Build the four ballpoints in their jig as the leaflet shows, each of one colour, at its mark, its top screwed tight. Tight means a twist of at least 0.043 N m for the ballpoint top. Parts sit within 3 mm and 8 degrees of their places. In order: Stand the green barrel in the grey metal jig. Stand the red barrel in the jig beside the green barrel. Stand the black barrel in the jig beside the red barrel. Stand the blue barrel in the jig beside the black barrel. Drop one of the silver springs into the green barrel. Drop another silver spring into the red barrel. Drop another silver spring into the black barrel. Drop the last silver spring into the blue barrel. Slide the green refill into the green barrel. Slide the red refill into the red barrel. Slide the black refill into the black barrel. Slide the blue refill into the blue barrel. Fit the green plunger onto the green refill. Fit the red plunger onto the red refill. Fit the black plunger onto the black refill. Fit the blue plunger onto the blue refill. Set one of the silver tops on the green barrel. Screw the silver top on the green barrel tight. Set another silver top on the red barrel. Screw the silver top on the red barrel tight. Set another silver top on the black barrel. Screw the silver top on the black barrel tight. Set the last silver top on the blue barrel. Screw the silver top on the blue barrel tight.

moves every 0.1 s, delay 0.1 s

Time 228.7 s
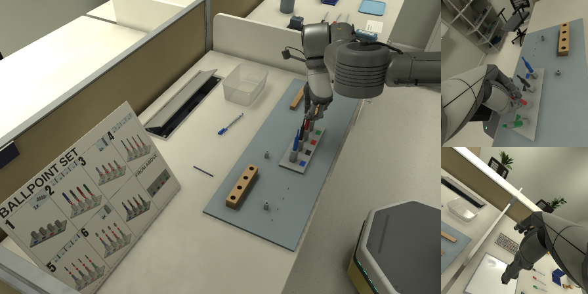C543 R620607600500600500411500546104t509490633i525612635m507613635r489613631e718589618 L571680488497599515475485596002t517460634i526443635m506440635r488453560e574600424

L500499499500500500500t500482493
Lt500482493
Lt500482493
L500499498t499482493
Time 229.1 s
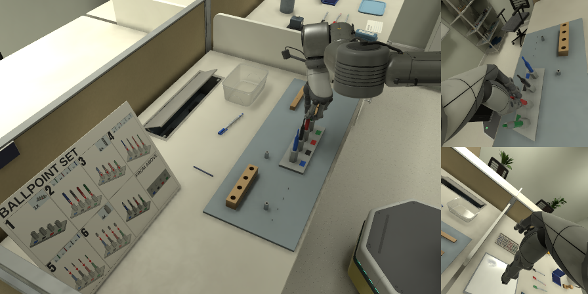C543 R620607600500600500411500546104t509490633i525612635m507613635r489613631e718589618 L571680488497599514476485596002t517460634i526443635m507440635r488453560e574600424

Lt499489496i498505498m500506497
Lt500498500i500501500m500501500
Lt500501500i500499500m500499500
hold
Li500499500m500499500
